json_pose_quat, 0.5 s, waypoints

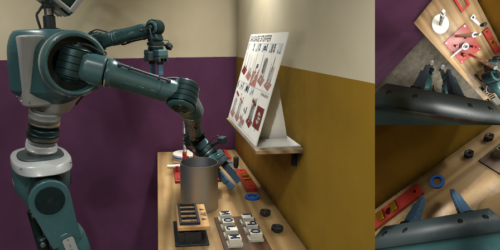R 560 -244 846, 44 -55 -71, -78 -63 1, 62. L 469 198 1172, 0 0 -100, 20 -98 0, 40. Base. Camera -196 -1382 1326, 45 87 -20, 89 -46 -1
{"right": {"position": [0.560, -0.244, 0.846], "rotation": [0.168, 0.834, -0.397, 0.343], "gripper": 0.062}, "left": {"position": [0.469, 0.198, 1.172], "rotation": [0.002, 0.995, 0.098, 0.000], "gripper": 0.040}, "base": [0.000, 0.000, 0.000]}

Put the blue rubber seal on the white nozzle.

{"right": {"position": [0.589, -0.287, 0.837], "rotation": [0.166, 0.830, -0.407, 0.344]}}
